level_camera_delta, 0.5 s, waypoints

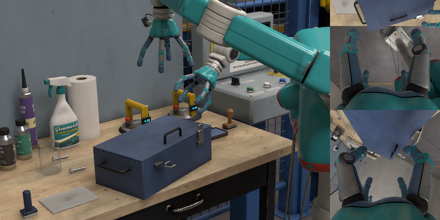R 60 520 1705, -62 64 -46, 44 -21 -87, 99, tips 0 -56 123, 56 0 123, 0 56 123, -56 0 123. L -11 351 1517, 0 100 0, 15 0 99, 126, tips 0 73 123, 73 0 123, 0 -73 123, -73 0 123. Camera 1650, -1 31 95, 100 3 0

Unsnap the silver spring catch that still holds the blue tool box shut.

R494527486504494500501t500500500i500500500m500500500r500500500 L500500500
